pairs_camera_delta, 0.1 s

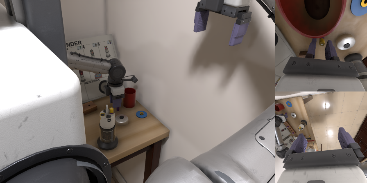R 192 -143 570, -5 83 55, 61 46 -65, 94. L -102 50 1088, -5 83 55, 40 52 -75, 29. Base. Camera 692, 5 -83 -55

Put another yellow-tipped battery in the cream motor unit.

R: position x=+0 y=+0 z=+0 | L: position x=+0 y=+0 z=+0 grip=-29 | base forward=+0 left=+0 turn_left=+0.0
